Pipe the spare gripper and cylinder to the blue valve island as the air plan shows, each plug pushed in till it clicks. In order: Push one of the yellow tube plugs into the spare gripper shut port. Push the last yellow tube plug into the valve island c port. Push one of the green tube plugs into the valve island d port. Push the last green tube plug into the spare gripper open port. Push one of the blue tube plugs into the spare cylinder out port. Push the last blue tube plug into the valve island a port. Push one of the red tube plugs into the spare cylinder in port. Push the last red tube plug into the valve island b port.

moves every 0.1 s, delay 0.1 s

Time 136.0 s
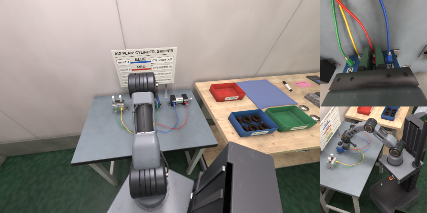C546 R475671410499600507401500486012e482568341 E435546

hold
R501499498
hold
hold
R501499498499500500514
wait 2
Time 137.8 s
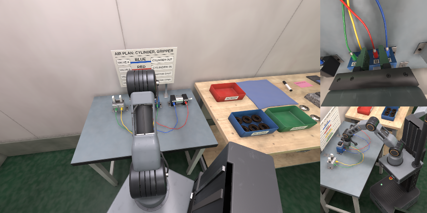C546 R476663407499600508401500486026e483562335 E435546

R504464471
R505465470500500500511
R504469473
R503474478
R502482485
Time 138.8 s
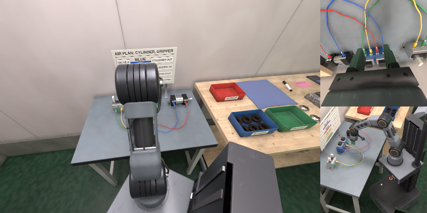C546 R479638387499600508401500486048e486545311 E435546

hold
hold
hold
hold
hold
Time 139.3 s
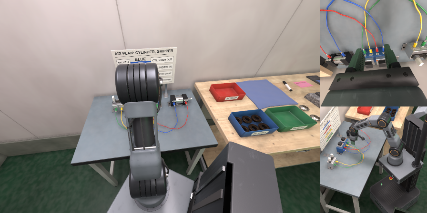C546 R479638387499600508401500486051e486545311 E435546

hold
hold
hold
hold
hold
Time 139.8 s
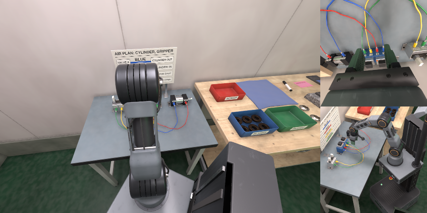C546 R479638387499600508401500486051e486545311 E435546

done
